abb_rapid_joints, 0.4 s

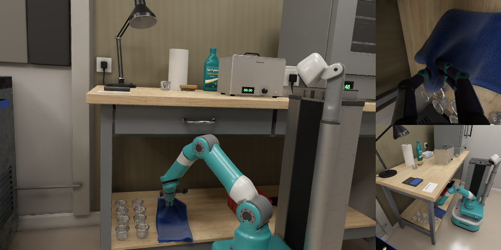R joints 54 43 101 -92 35 -79, 272 -481 354, -13 -66 -74, -5 75 -66, 3, tips 0 -16 122, 10 2 122, -10 2 122. Torso joints 10. Camera 546 859 976, -25 -95 -16, -97 25 5
MoveAbsJ [54.0,43.5,100.5,-91.7,34.5,-79.4], vmax, fine, tool0;
g_MoveTo 3.5;
Set_thumb [0.0,-16.2,121.6];
Set_index [9.7,1.6,121.8];
Set_middle [-9.7,1.7,122.0];
Set_torso [9.7];

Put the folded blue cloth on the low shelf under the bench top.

MoveAbsJ [61.7,52.3,80.9,-63.7,27.3,-109.8], vmax, fine, tool0;
g_MoveTo 0.0;
Set_thumb [0.0,4.3,111.3];
Set_index [9.7,-12.9,113.7];
Set_middle [-9.7,-13.4,113.9];
